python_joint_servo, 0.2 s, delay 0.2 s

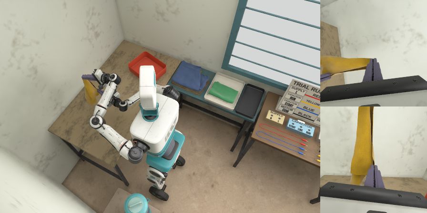R joints 46 24 -67 113 -31 -87 75, 608 -122 1079, 98 -19 -9, -19 -98 0, 2. L joints 99 -8 -75 76 19 -99 -13, 632 -72 1297, 95 15 -26, 26 4 96, 2. Torso joints 409. Base. Camera -357 589 2596, 27 -45 -85, -89 -46 -4
right.servo_j([0.800, 0.424, -1.167, 1.965, -0.537, -1.524, 1.301])
right.gripper.move(0.002)
left.servo_j([1.731, -0.145, -1.315, 1.333, 0.338, -1.729, -0.230])
left.gripper.move(0.002)
torso.move(0.409)
base.move(0.000, 0.000, 0.000)

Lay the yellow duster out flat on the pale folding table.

right.gripper.move(0.009)
left.servo_j([1.730, -0.145, -1.315, 1.333, 0.337, -1.729, -0.229])
left.gripper.move(0.001)
